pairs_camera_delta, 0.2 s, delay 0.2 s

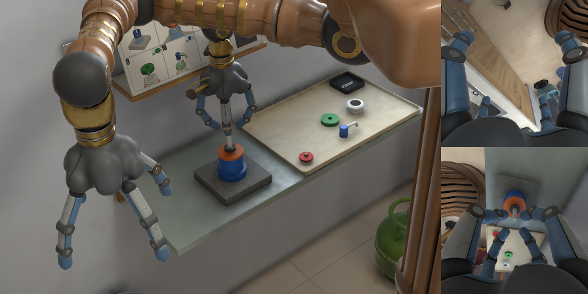R 19 -63 1592, 9 80 60, 0 -60 80, 40, tips 0 -31 177, 29 0 177, 0 29 177, -29 0 176. L -175 128 1032, 8 80 60, 68 -48 55, 195, tips 0 110 179, 110 0 179, 0 -110 179, -110 0 179. Camera 1107, -8 -80 -60

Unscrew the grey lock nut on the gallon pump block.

R: position x=+0 y=+1 z=+0 rotation rx=-0.1 ry=-0.3 rz=+0.2 grip=+6 thumb thumb_x=+0 thumb_y=-2 thumb_z=+1 index index_x=+4 index_y=+0 index_z=+2 middle middle_x=+0 middle_y=+4 middle_z=+2 ring ring_x=-4 ring_y=+0 ring_z=+2 | L: position x=+0 y=+0 z=+0
